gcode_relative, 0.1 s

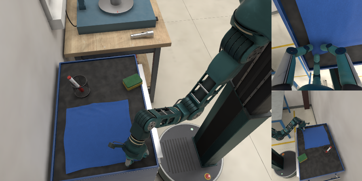R 469 181 17, 0 0 -100, -67 -75 0, 27, tips 0 -22 153, 19 11 152, -19 11 152. Camera 508 458 927, -9 -56 -82, -99 15 0

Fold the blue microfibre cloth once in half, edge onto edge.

G91 G1 X0.0 Y0.0 Z0.0 A0.0 B0.0 C0.0 S0.0
M100 (thumb) 0.0 8.2 -4.0
M100 (index) -10.0 -5.0 -6.0
M100 (middle) 10.0 -6.0 -6.0
